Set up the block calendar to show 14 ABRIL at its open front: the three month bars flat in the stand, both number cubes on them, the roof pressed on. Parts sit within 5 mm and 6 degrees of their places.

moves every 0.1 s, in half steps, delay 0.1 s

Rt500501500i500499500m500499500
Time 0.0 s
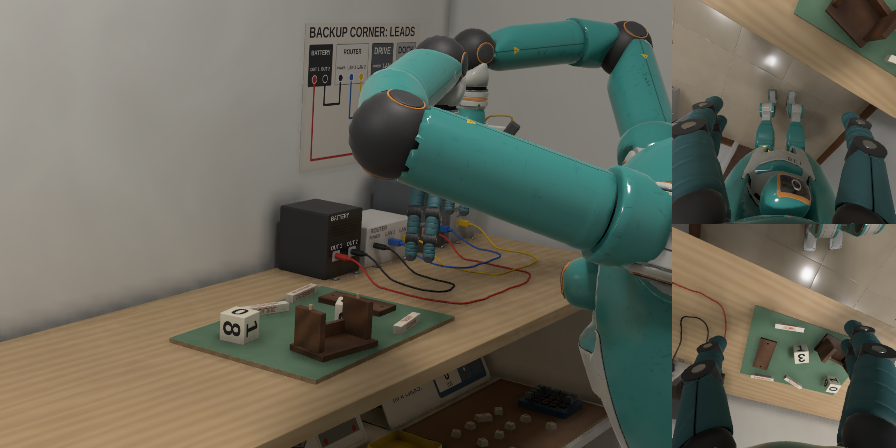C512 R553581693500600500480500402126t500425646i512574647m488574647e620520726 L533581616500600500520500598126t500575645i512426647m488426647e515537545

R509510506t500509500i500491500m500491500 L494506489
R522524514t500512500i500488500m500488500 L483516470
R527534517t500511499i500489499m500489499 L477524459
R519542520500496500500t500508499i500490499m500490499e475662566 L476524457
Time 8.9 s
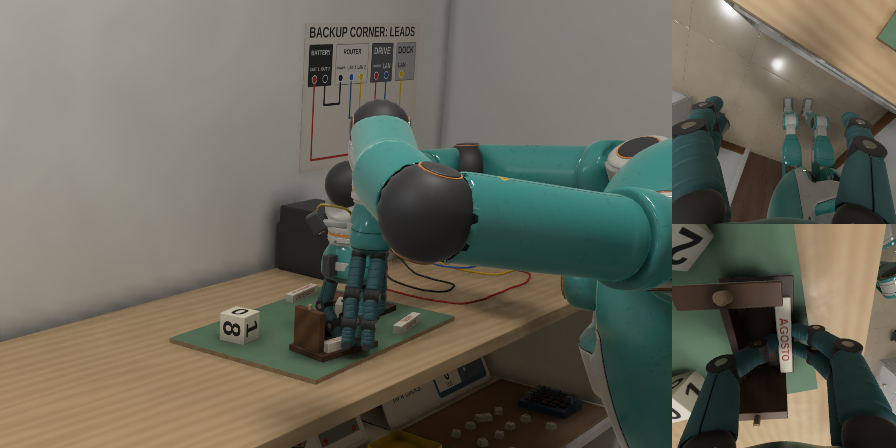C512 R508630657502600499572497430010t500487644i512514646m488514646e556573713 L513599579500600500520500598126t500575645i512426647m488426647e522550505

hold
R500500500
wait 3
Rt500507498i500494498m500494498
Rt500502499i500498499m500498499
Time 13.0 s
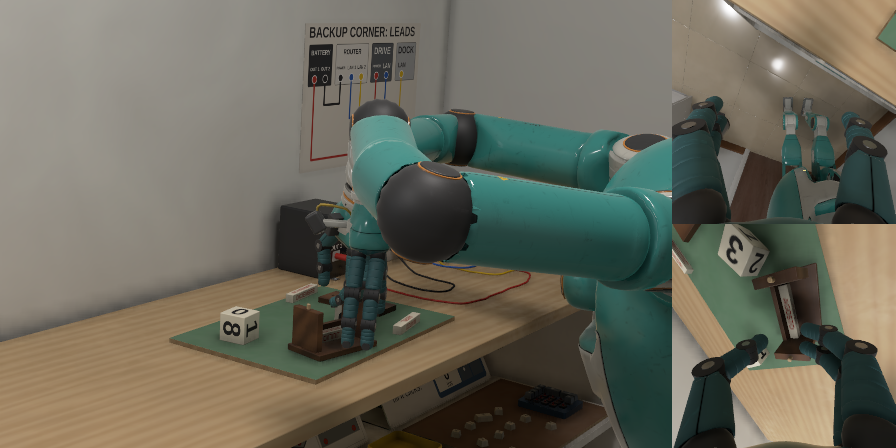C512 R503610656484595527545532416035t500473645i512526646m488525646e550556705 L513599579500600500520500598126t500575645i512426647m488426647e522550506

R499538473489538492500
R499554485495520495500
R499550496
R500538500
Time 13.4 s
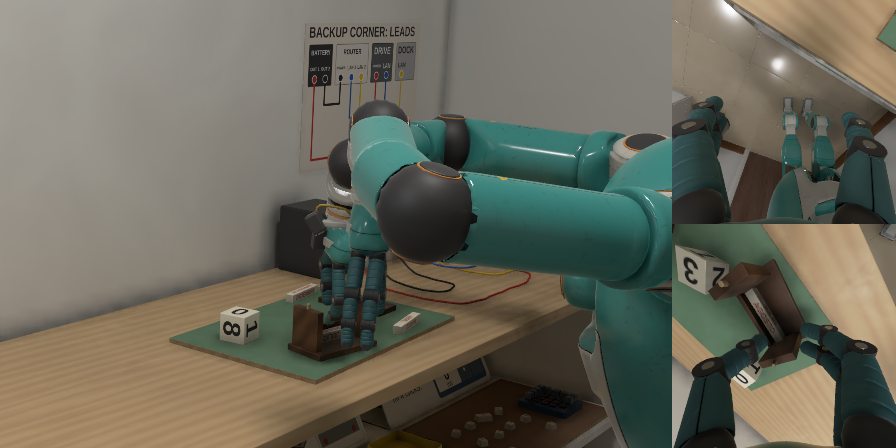C512 R503619652492597525530526408036t500473645i512526646m488526646e547561701 L513599579500600500520500598126t500575645i512426647m488426647e522550506

R500524502
R500510502
hold
R500500500
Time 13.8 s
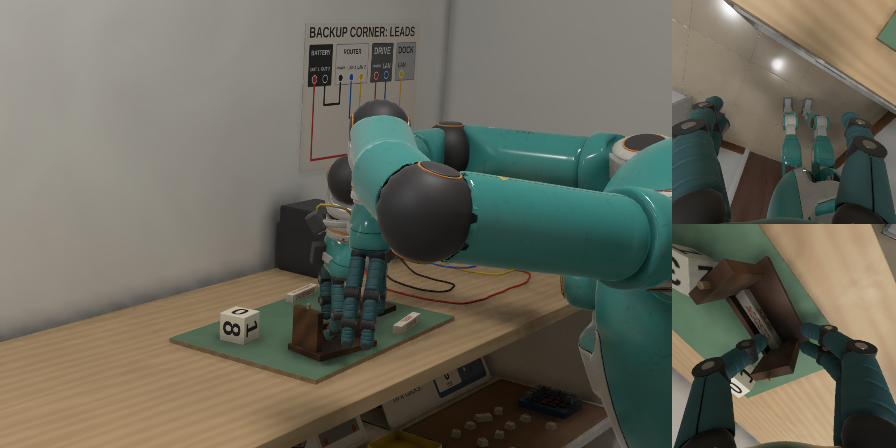C512 R503622652492597525530526408036t500473645i512526646m488526646e547563701 L513599579500600500520500598126t500575645i512426647m488426647e522550505

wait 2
R498512500
R498524500
R500528500
R500522500
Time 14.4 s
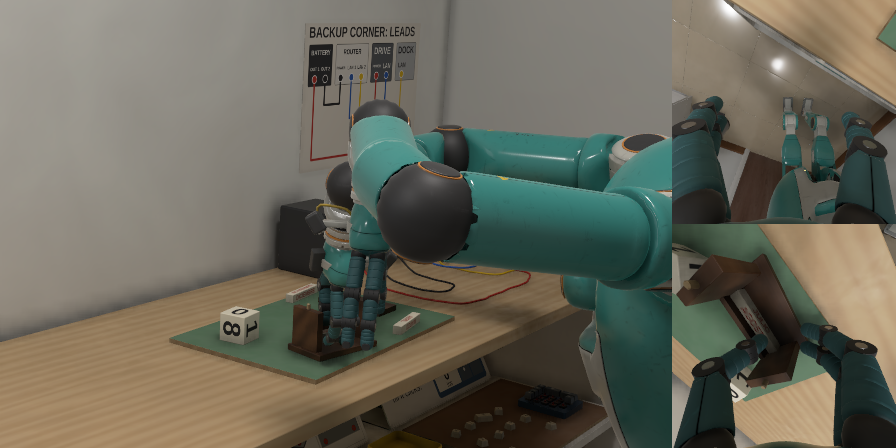C512 R502626652492597525531526408036t500473645i512526646m488526646e547565701 L513599579500600500520500598126t500575645i512426647m488426647e522550505

R502512502
R506504503
R507500505
R507500505
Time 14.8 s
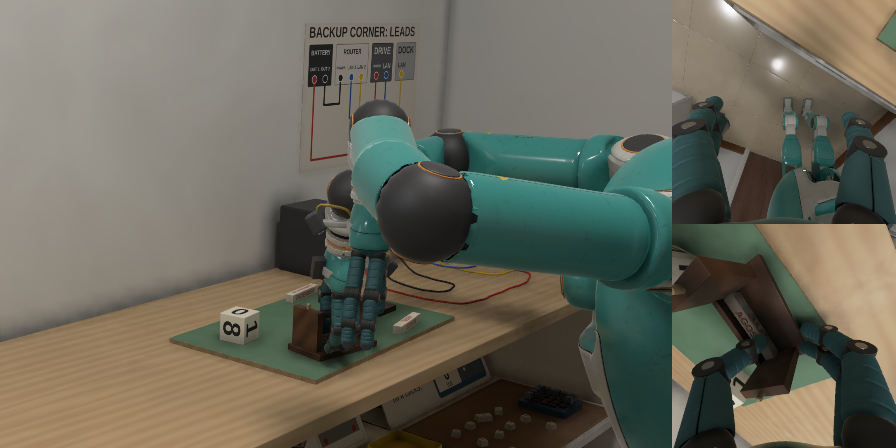C512 R503628653492597525531526408036t500473645i512526646m488526646e547566702 L513599579500600500520500598126t500575645i512426647m488426647e522550505

R505500505
R505500505
hold
hold
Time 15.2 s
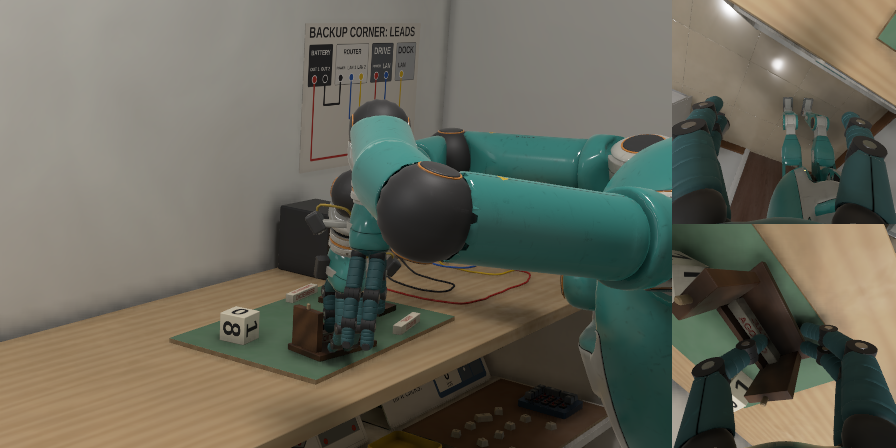C512 R504628654492597525531526408036t500473645i512526646m488526646e548566703 L513599579500600500520500598126t500575645i512426647m488426647e522550505

hold
R493494493t500490500i500509500m500509500
R488486488t500488500i500512500m500512500
R490462490
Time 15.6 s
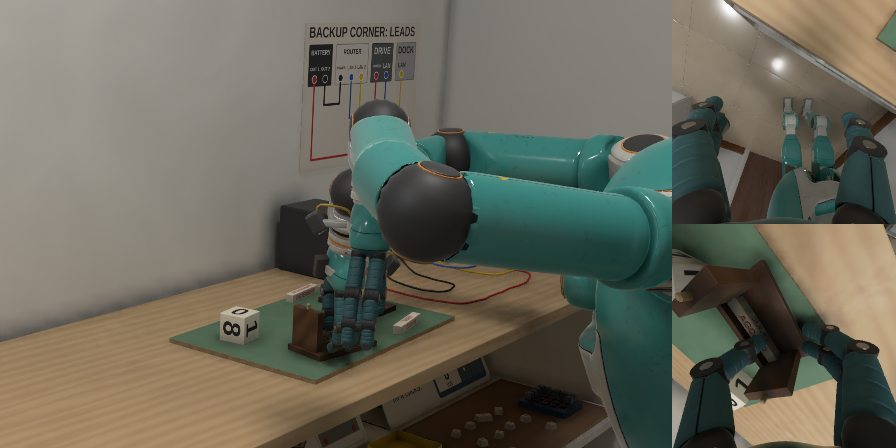C512 R503626653492597525531526408049t500466645i512533646m488532646e547565701 L513599579500600500520500598126t500575645i512426647m488426647e522550505

R494438497500498500500
R496418509500492502500
R496420522502480502500
R491466547506458503500
